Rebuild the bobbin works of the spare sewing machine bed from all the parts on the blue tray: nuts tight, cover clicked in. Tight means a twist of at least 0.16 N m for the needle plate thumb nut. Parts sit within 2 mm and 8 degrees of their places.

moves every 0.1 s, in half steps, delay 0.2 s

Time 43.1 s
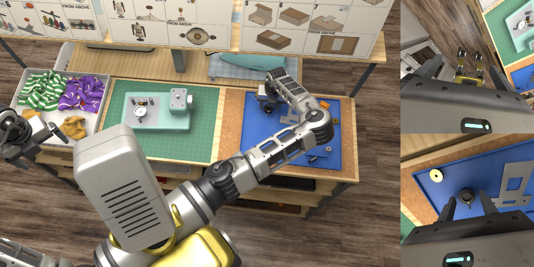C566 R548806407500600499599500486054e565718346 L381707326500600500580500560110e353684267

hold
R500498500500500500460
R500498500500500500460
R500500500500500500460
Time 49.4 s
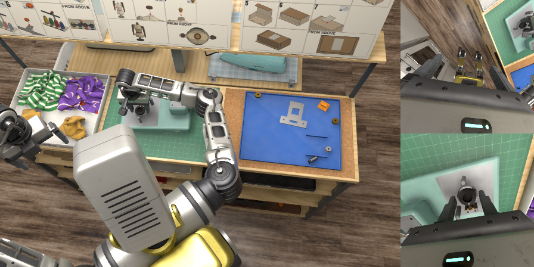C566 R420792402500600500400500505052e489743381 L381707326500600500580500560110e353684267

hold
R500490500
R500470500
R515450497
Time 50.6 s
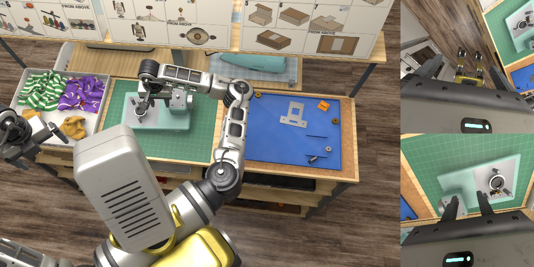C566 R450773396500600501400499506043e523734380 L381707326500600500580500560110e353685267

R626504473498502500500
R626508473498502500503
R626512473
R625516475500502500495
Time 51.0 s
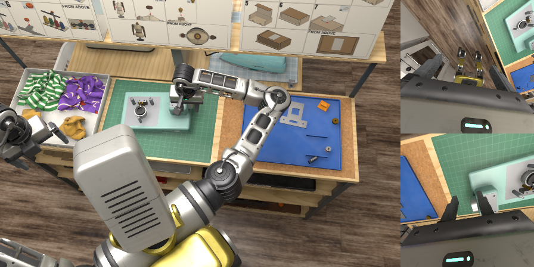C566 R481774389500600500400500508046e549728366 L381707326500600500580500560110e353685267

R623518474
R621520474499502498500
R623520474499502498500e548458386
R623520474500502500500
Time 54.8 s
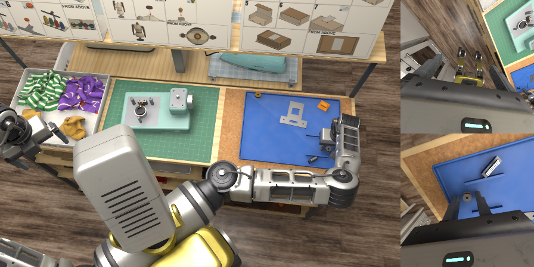C566 R599807362500600500401500515037e574720303 L381707326500600500580500560110e353684267

R500500500500500500500
hold
hold
hold
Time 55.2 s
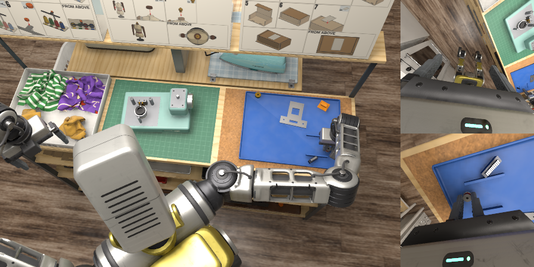C566 R599807362500600500401500515018e574720303 L381707326500600500580500560110e353684267

R500476498
R498450500e496480483
R481430504500498500500e494472480
R457424508
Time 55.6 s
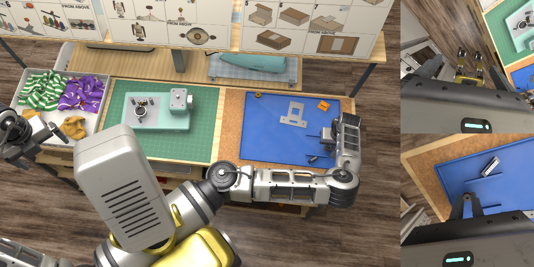C566 R599802362500600500401500515018e573717301 L381707326500600500580500560110e353684267

R422442516500498502500
R389466525500498502500
R376480530e498480510
R372482529500498502500e500486518
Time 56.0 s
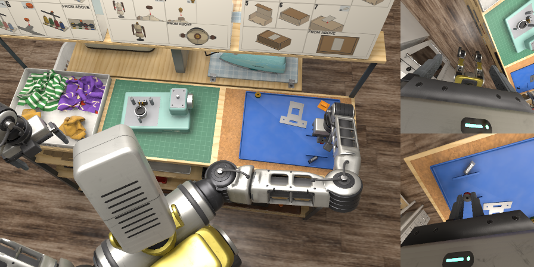C566 R580788366500600500401500513018e572709299 L381707326500600500580500560110e353685267

R372482527e501490531
R374482527500498500500e502494542
R374480527500498500500e504502552
R374480527500498502500
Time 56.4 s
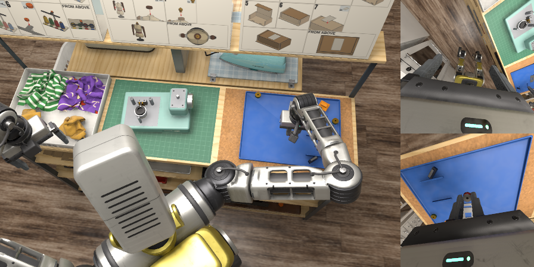C566 R556785372501600500401501512018e572707305 L381707326500600500580500560110e353684267

R374482527500498502500
R374482527500498502500
R374480527500498502500
R374480527500498500500
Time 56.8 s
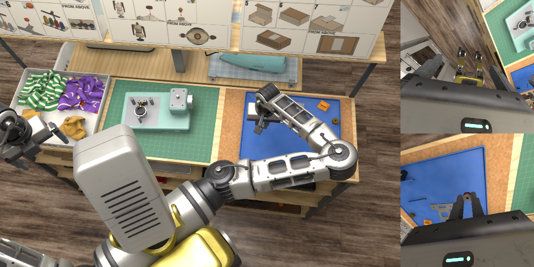C566 R528780378500600500401500510018e571709323 L381707326500600500580500560110e353684267

R374482527500498500500
R374482527
R374482527500498502500
R374484529
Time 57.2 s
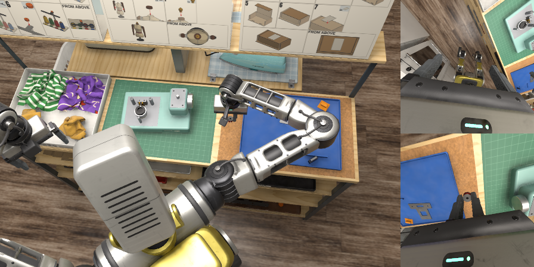C566 R501776384500600500400500509018e563719348 L381707326500600500580500560110e353684267

R372488529500498500500e396560607
R372492527500498500500
R372494527
R372498527502496500500
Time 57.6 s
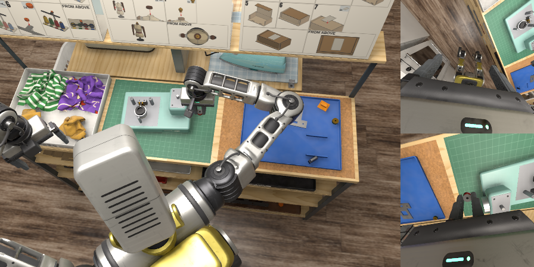C566 R473773390500600500400500508018e541731371 L381707326500600500580500560110e353685267

R372502527
R372504527500498502500e377504534
R379512524500498502500e388490522
R389520525
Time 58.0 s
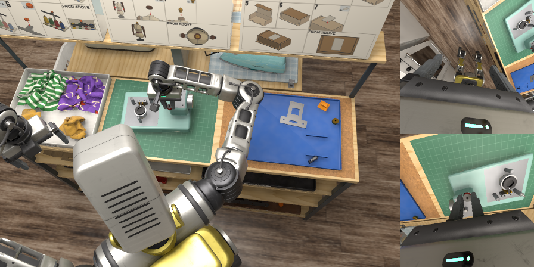C566 R442774397500600499400501506018e514736382 L381707326500600500580500560110e353684267

R402530524501498502500
R415540521
R446548512
R476548507502498500500
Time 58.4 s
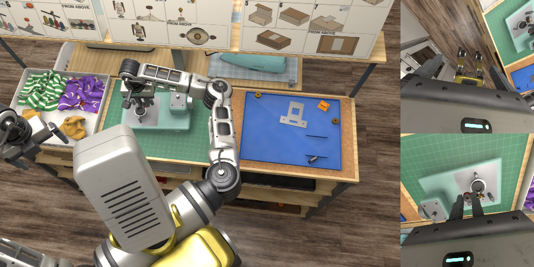C566 R423779401500600499400500505018e492736383 L381707326500600500580500560110e353684267

R495530505
hold
hold
hold
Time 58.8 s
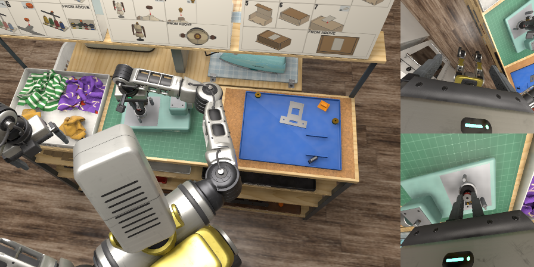C566 R420786402500600500400500504018e489738383 L381707326500600500580500560110e353684267

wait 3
R500504500
R500508500
R500510500500502500500
R500510502
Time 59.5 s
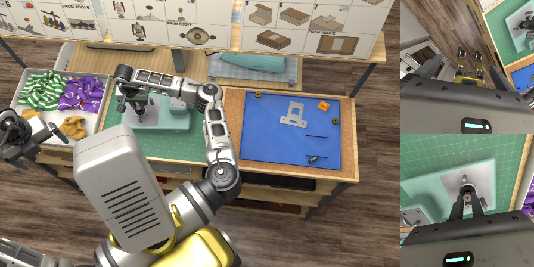C566 R420786402500600500400500504018e489739383 L381707326500600500580500560110e353685267

R500510502
R500510500
R500510500
R500510500
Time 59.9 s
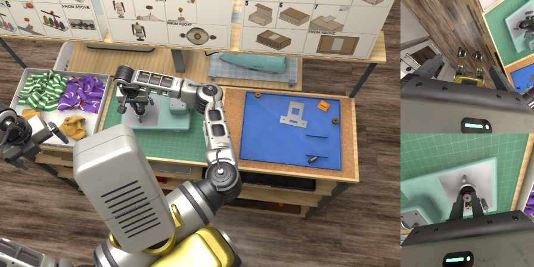C566 R420789402500600500400500505018e489740382 L381707326500600500580500560110e353685267

R500508500
hold
hold
hold
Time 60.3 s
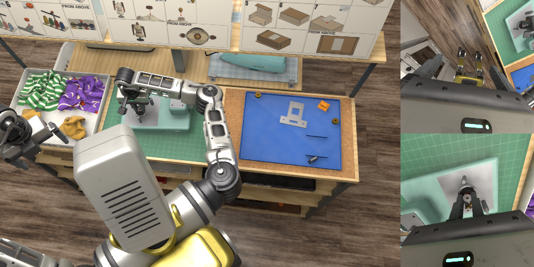C566 R420790402500600500400500505018e489740382 L381707326500600500580500560110e353685267

R500500500500500500515
R500500500500500500507
hold
hold
R500488500
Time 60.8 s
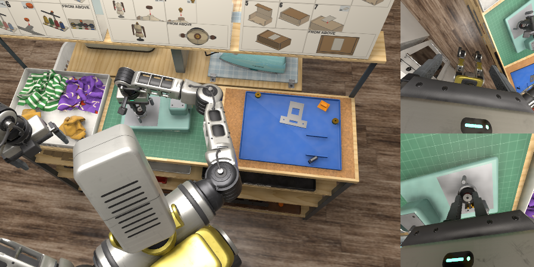C566 R420790402500600500400500505025e489740382 L381707326500600500580500560110e353685267

R500470500
R515454495500498502500
R542442487500496502504
R573442478500492500500
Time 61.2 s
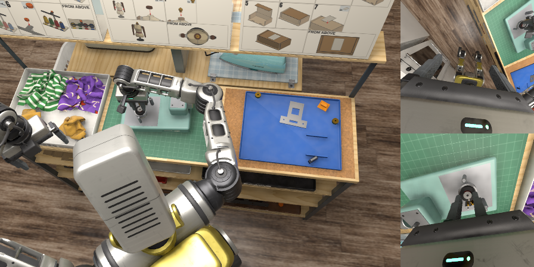C566 R421785402500600500400500504025e491738383 L381707326500600500580500560110e353685267

R600452470500488498500
R615468466500488500500
R620482463498488500500
R622494461499486498500
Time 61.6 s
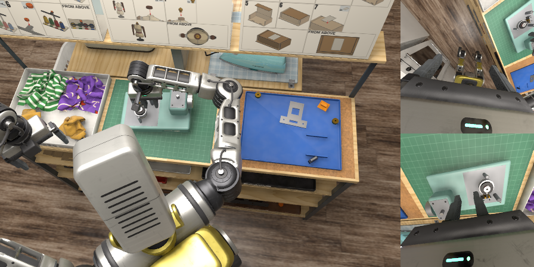C566 R444774395499600501400499496029e511735383 L381707326500600500580500560110e353685267

R622500461499486498504
R624502462498488500503
R624504462498488500500
R622510461498486500500
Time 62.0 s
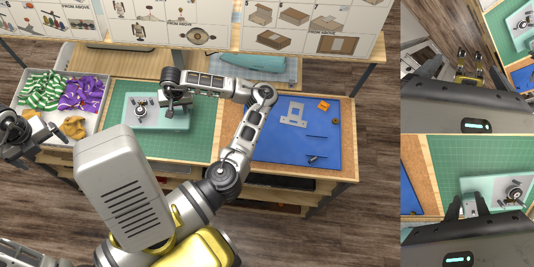C566 R468773388499600501401499487032e538732374 L381707326500600500580500560110e353685267

R620514461498486500500
R620518461498488500503
R620522463500488498500e579444375
R619524465500486498500e562450371
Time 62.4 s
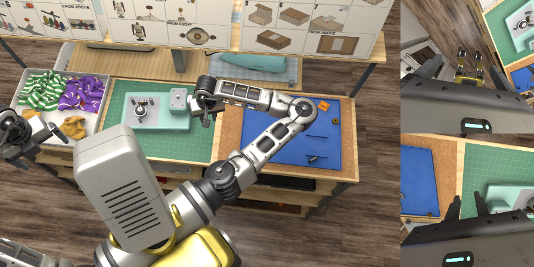C566 R497777378499600500403499477035e561721352 L381707326500600500580500560110e353685267

R619524465500486500500e547452363
R620524463500488500503e530458365
R620524463500488500500e513468378
R619524465500488500500e502476389
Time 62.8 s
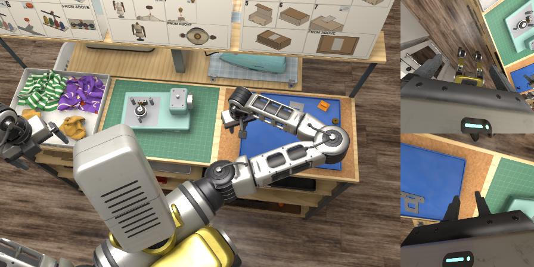C566 R520782371499600500405499468038e572711323 L381707326500600500580500560110e353685267

R619524465500486498500e495482400
R620522463500486498503e490490411
R620522463500488500500e489498425
R615524466500488500500e488494446
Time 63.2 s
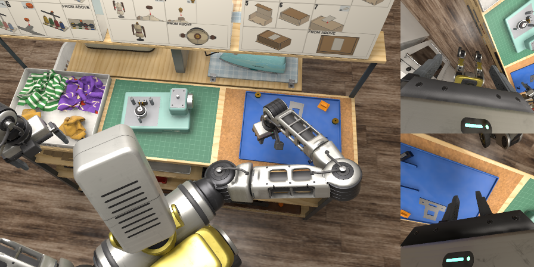C566 R546787363499600500409499459041e571707300 L381707326500600500580500560110e353685267

R604524467500488500500e481452483
R600522468500488498500e479430511
R602526471501488496500e490464516
R593536473500488498506e501492515
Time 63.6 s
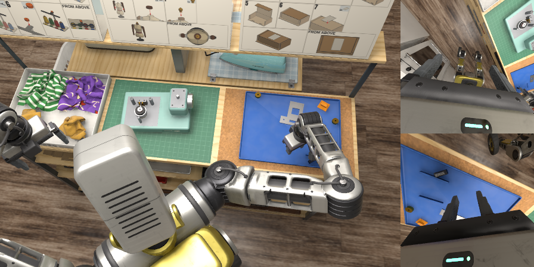C566 R570792355499600500413499451041e568699294 L381707326500600500580500560110e353685267

R560544481e506500528
R527544492e506500534
R506528499500500498497
hold
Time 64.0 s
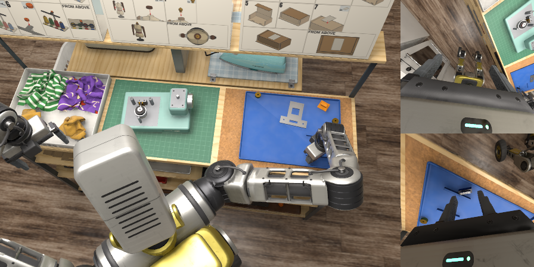C566 R584801351499600500415499447047e569698299 L381707326500600500580500560110e353684267

hold
hold
hold
hold
hold
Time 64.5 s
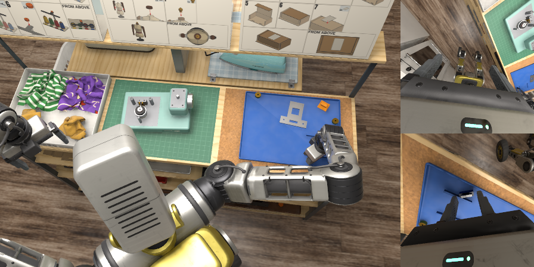C566 R584802351500600500415500447044e569698300 L381707326500600500580500560110e353684267

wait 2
R500508500498504500500e501498513
R502516500498508500500e501496523
R501518502e501498523
R502514500e500498516
R500508500e501500513
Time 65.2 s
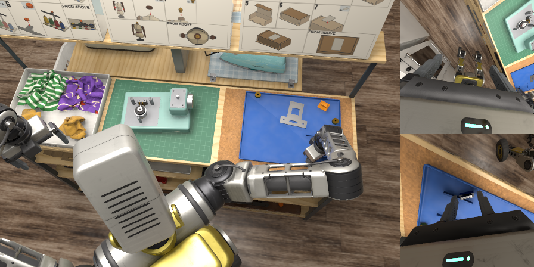C566 R584805352500600499413500450044e569698304 L381707326500600500580500560110e353685267

Re501500504
hold
hold
R500500500500500500460
R500500500500500500460
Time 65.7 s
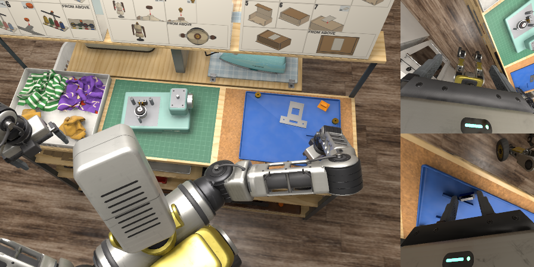C566 R584806352500600499413500450044e569698305 L381707326500600500580500560110e353684267

R500500500500500500467
hold
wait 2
R500478500500496500500
R498452501500490500500
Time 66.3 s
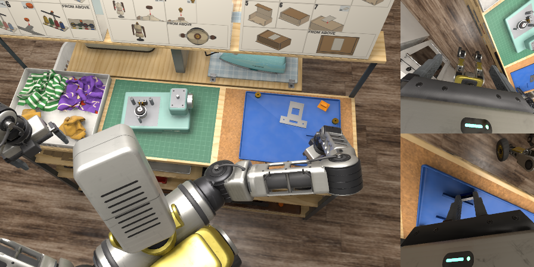C566 R584806352500600499413500450027e569698305 L381707326500600500580500560110e353684267

R485430505500474500500
R466422512500460500500
R432440525500454502500
R400466538500452502500
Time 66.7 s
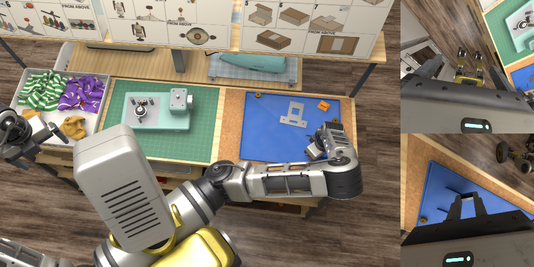C566 R582794352500600500421500438027e565691300 L381707326500600500580500560110e353684267

R385480544500450500500e495488528
R383482544500450500500
R385480544501452502500
R383480544501452502500
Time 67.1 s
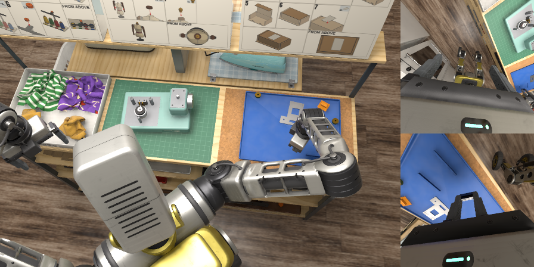C566 R560786361501600499449500414027e563687305 L381707326500600500580500560110e353685267

R383482544500452502500
R385482544500450502500
R385480544500450502500
R385480542500452500500e505548592
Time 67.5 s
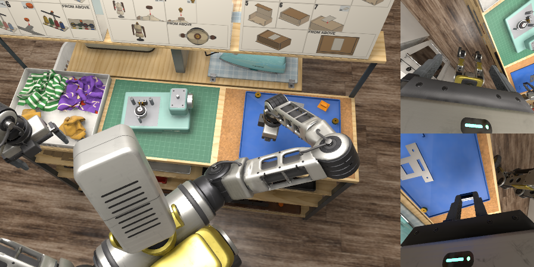C566 R535782370500600499484499401027e564689319 L381707326500600500580500560110e353685267

R383480542502452500500
R385480544501452502500
R393482542500456502500
R399484537500458500500
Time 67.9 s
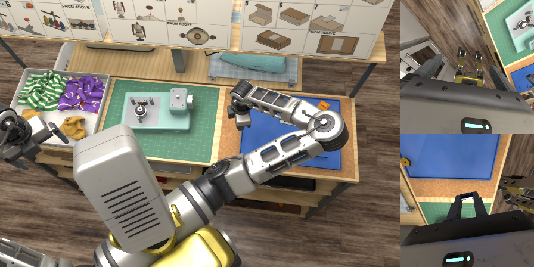C566 R510777380500600500521500402027e563702341 L381707326500600500580500560110e353684267

R407486535502460500500
R416490533501464502500e431640582
R418492532500466500500e415612572
R406492533500462500500e397578570
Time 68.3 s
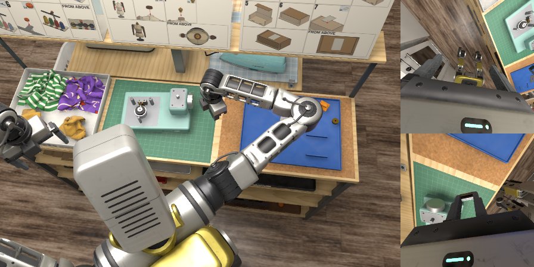C566 R486774389499600500552500415027e553731362 L381707326500600500580500560110e353685267

R390494537502456500500e385540567
R383498542502452500500e387506559
R381500543502450500500e389478552
R383502544502450500500e398458541
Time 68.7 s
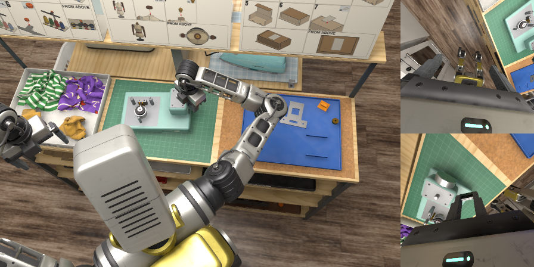C566 R467773396500600500574500432027e529741377 L381707326500600500580500560110e353684267

R385504544501452502500e392462532
R389508543501454502500e395478518
R396516539501456502500e395490508
R407526535501460502500e406500498
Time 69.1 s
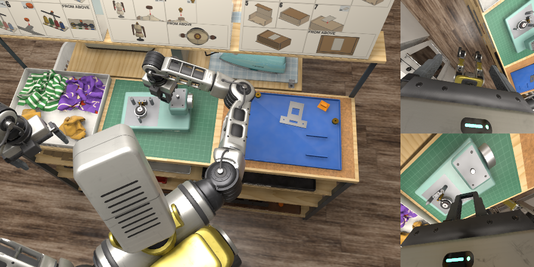C566 R442773406501600500593499464027e505734384 L381707326500600500580500560110e353684267

R420536532501462502500
R445544522501474502500
R472548512
R491536504
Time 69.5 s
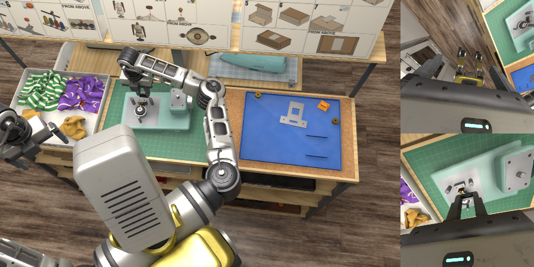C566 R423779413500600500600500492027e486734383 L381707326500600500580500560110e353684267

R498516501
hold
hold
hold
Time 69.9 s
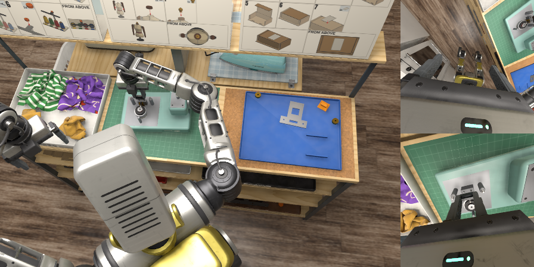C566 R420785414500600501600500494027e485736382 L381707326500600500580500560110e353684267

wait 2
R500502500
R502506500500498500500
R501510502498496500500
R501512502498496500500
R500512500
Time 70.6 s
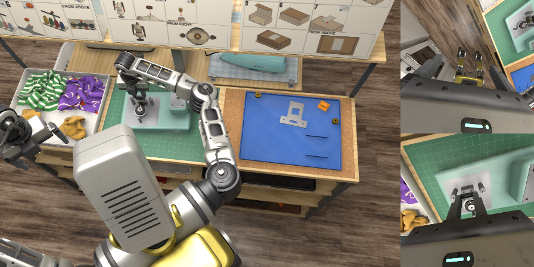C566 R421785414500600500600500495027e485737382 L381707326500600500580500560110e353684267

R500510500
R500510500
R500510500
R500508500
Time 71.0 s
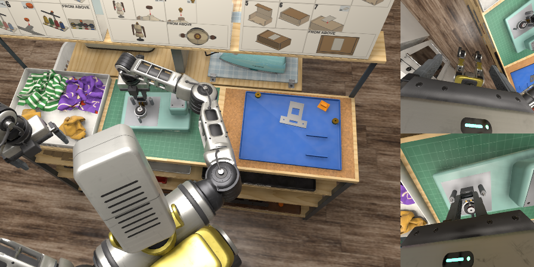C566 R421788414500600500600500496027e485738382 L381707326500600500580500560110e353684267

R500504500
hold
hold
R500500500500500500515
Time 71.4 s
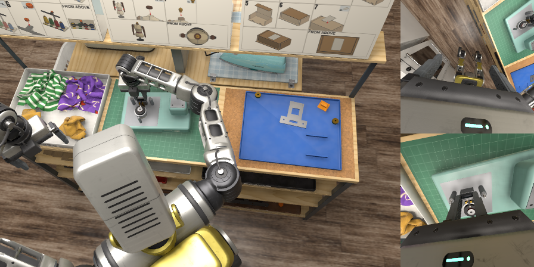C566 R421789414500600500600500496027e485738382 L381707326500600500580500560110e353684267

R500500500500500500507
hold
hold
hold
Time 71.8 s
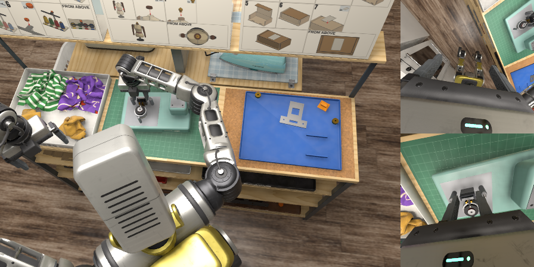C566 R421789414500600500600500496034e485738382 L381707326500600500580500560110e353684267

hold
R500490500
R500472500
R515454497500500500505
R542442496500502500500
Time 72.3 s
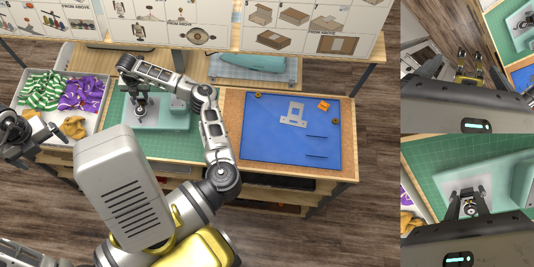C566 R421787414500600500600500496034e485737382 L381707326500600500580500560110e353684267

R573442495500504500500
R599452491500504500500
R616468489500506500504
R622486488498506500500
